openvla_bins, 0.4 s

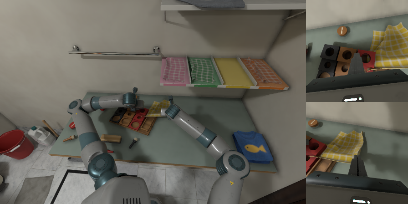R 118 81 991, 5 11 99, 100 5 -6, 2. L -113 47 1052, 8 23 97, 100 4 -9, 0. Base. Camera 834, -3 -71 -71

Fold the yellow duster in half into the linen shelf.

128 128 128 129 130 127 3 128 128 128 128 128 128 0 128 128 128
